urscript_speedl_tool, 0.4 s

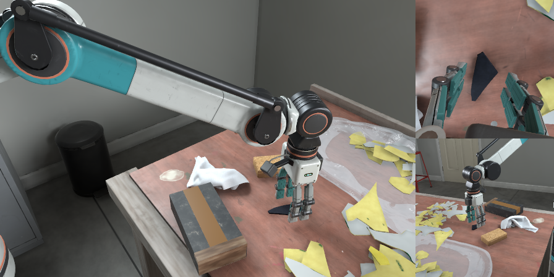R 188 595 548, 0 100 1, 22 1 -98, 65. Camera 629, -1 59 81, 100 2 0

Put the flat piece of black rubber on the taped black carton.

speedl(in_tool([0.000, 0.000, 0.023, 0.00, 0.00, 0.00]), a=5)
rq_move(116)
